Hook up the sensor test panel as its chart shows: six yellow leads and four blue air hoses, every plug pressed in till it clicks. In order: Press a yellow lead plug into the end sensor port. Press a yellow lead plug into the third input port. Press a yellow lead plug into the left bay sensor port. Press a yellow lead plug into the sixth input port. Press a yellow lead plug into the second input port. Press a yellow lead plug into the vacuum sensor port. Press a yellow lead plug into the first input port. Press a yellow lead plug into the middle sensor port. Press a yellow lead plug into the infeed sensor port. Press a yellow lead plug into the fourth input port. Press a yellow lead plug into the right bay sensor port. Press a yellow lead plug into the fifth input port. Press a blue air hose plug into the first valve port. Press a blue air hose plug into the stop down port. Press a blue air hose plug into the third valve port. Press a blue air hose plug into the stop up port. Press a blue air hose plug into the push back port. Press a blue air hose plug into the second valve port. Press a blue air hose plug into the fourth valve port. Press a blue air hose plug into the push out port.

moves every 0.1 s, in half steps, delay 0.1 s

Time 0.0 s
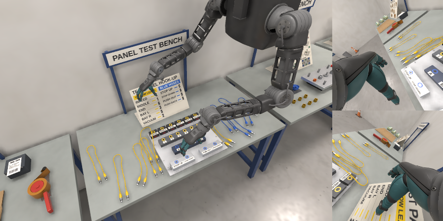C543 R448721523500600500410500457096t515488623i521606624m504606625r487607622e538661592 L514722411500600500590500543096t515512623i521394624m504394625r487393622e625668440

hold
Lm500502500
Li498500500m500519499r500511501
Li496500500m500544485r500542494
Li495500500m502554462r502563467
Lm502540457r503550448
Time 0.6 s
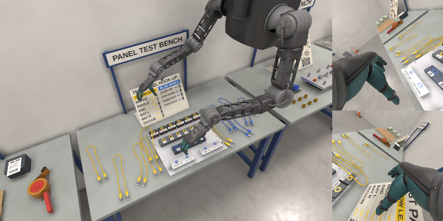C543 R448721523500600500410500457096t515488623i521606624m504606625r487607622e538661592 L514722411500600500590500543085t515512623i518395624m504429617r487424620e625668440

Li498500500m502517470r502522457
Lr501502478
Lm500501494r500500492
Lm500500495r500499496
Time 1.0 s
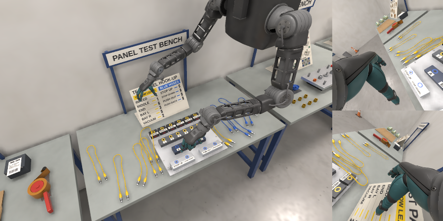C543 R448721523500600500410500457096t515488623i521606624m504606625r487607622e538661592 L514722411500600500590500543072t515512623i515395624m506457578r490460568e625668440

R500494500 L500494500r500500498
R500482500e500482500 L500482500e500482500
R500466500e500464500 L500466500e500464500
R498452499e500454500 L498452499e500456500
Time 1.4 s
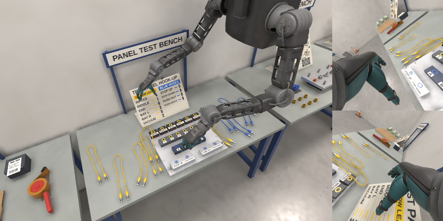C543 R448717523500600500410500457096t515488623i521606624m504606625r487607622e538657593 L514718411500600500590500543072t515512623i515394624m506457574r490460566e625664440

R500450500e499456502 L500450500e501458498
R500452500e500458503 L500452500e501458498
R500458500e500458500 L500458500e500458500
R500462500e501458498 L500462500e500458500
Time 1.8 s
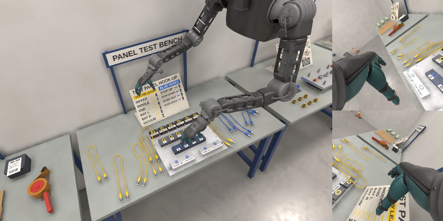C543 R448706523500600500410500457096t515488623i521606624m504606625r487607622e538648593 L514707411500600500590500543072t515512623i515394624m506457574r490460566e625655439

R500472500e501460496 L500470500e499458502
R500486500e501476498 Le499476502
hold
hold
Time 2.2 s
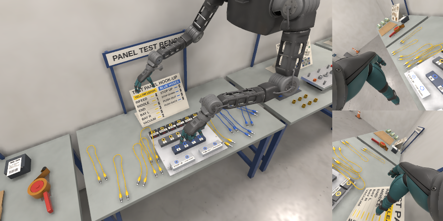C543 R448703523500600500410500457096t515488623i521606624m504606625r487607622e538643592 L514704411500600500590500543072t515512623i515394624m506457574r490460566e625650440

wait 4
R500500500
hold
hold
R505472486499498502500 L500474500t500489502i500511502
R508440470496496505500 L499448502t500488501
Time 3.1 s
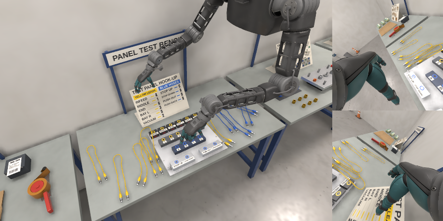C543 R448702523500600500410500457096t515488623i521606624m504606625r487607622e538643593 L514703411500600500590500543071t515512623i515395624m506457574r490460566e625650440

R510418458492496506500 L499428502t500486501i500513501
R514408454491496508500 L500426503t500490500i500511500
R515404452491494508500 L500450500t500489500i500510500
R514404451489492506500 Lt500489500i500510500
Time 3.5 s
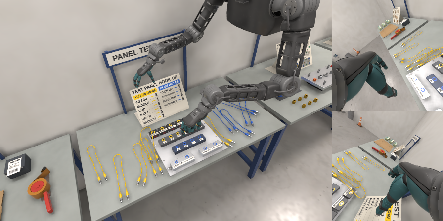C543 R450684513495600494411493454096t515488623i521606624m504606625r487607622e538643593 L514689411500600500590500543045t515495625i515413626m506457574r490460566e625649438

R514404451488492508500 Lt500490500i500510500
R515404449488492508500 Lt500490500i500510500
R518404452488492508500 Lt500491500i500512500
R520402453486490509500 Lt500491500i500506500
